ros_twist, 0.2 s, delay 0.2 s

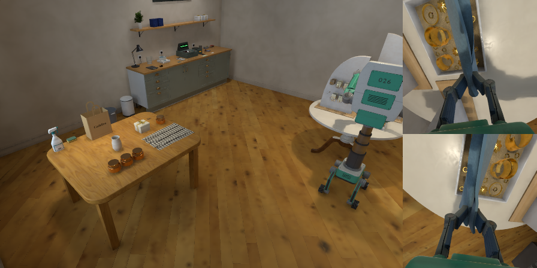R 517 -90 944, 17 0 -99, 99 2 17, 7. L 515 115 945, 18 1 -98, -98 -2 -18, 7. Base. Camera -2951 -274 2291, 62 59 -52, 69 -73 -1

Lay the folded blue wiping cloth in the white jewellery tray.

right_twist: {linear: {x: 0.122, y: 0.039, z: -0.012}, angular: {x: 0.00, y: 0.00, z: 0.00}}
right_gripper: {position: 0.005}
left_twist: {linear: {x: 0.128, y: 0.036, z: -0.012}, angular: {x: 0.00, y: 0.00, z: 0.00}}
left_gripper: {position: 0.004}
cmd_vel: {linear: {x: 0.000, y: 0.000}, angular: {z: 0.00}}
